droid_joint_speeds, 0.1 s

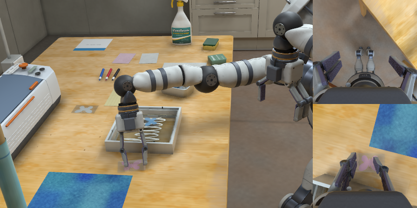R joints 133 18 17 9 4 -87 -75, 639 -298 25, 18 36 -91, 87 -50 -3, 46. L joints 158 11 101 85 126 108 -96, 343 -1 218, 0 0 -100, 0 -100 0, 120. Torso joints 289. Camera 1111 599 773, -47 -74 -48, -82 57 -8

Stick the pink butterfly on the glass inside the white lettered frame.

[0.16, 0.04, 0.17, 0.32, -0.23, 0.12, 0.05, 0.50, -0.06, 0.03, -0.02, 0.08, -0.02, -0.05, 0.02, 0.00, 0.023]
